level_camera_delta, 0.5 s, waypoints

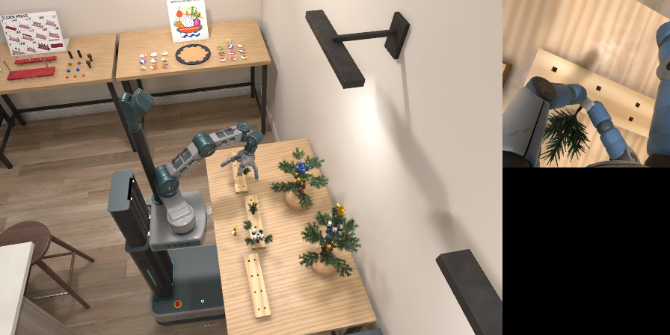R -78 1567 1258, -32 94 -5, 17 11 98, 8, tips 0 -13 157, 102 0 154, 0 15 157, -101 0 154. Base. Camera 1665, -1 77 63, 100 1 0

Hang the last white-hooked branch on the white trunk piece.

R489467438470578493492t500511494i495500502m500482490r504500502 B500500500
